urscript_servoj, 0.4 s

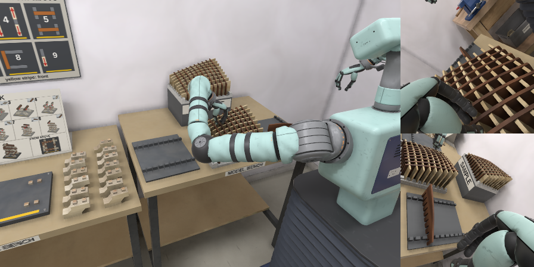R joints 27 97 10 124 134 -85 30, 393 -289 269, -1 0 -100, 77 64 0, 13, tips 13 26 105, 18 52 106, 3 52 106. L joints 51 56 -16 87 135 -113 -18, 515 263 131, 2 -4 -100, -7 100 -4, 12, tips 12 -27 105, 17 -52 106, 3 -51 105. Torso joints 229. Base. Camera -328 748 658, 77 -36 -52, -40 -92 4
servoj([0.4749, 1.6953, 0.1686, 2.1630, 2.3364, -1.4773, 0.5187]) # right
rq_move(214) # right
set_thumb([0.013, 0.026, 0.105]) # right
set_index([0.018, 0.052, 0.106]) # right
set_middle([0.003, 0.052, 0.106]) # right
servoj([0.8853, 0.9695, -0.2858, 1.5239, 2.3585, -1.9636, -0.3123]) # left
rq_move(217) # left
set_thumb([0.012, -0.027, 0.105]) # left
set_index([0.017, -0.052, 0.106]) # left
set_middle([0.003, -0.051, 0.105]) # left
set_torso([0.229])
set_base([0.000, 0.000, 0.0000])

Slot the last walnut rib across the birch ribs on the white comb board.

servoj([0.4751, 1.6958, 0.1693, 2.1627, 2.3373, -1.4777, 0.5189]) # right
rq_move(213) # right
set_thumb([0.013, 0.027, 0.105]) # right
set_middle([0.003, 0.052, 0.105]) # right
servoj([0.8885, 0.9597, -0.2999, 1.6812, 2.1947, -1.8110, -0.0934]) # left
set_thumb([0.013, -0.027, 0.105]) # left
